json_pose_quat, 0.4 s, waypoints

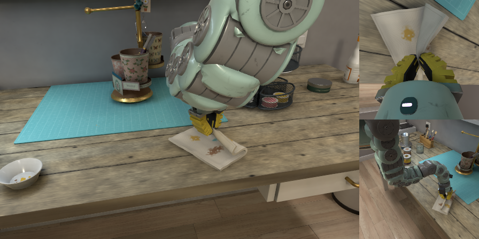R 291 319 59, 22 14 -97, 83 49 26, 1. Camera 101 -239 385, 18 87 -46, 98 -21 -1
{"arm": {"position": [0.291, 0.319, 0.059], "rotation": [0.062, 0.494, 0.860, 0.114], "gripper": 0.001}}

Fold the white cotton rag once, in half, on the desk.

{"arm": {"position": [0.255, 0.299, 0.035], "rotation": [0.090, 0.492, 0.849, 0.169]}}
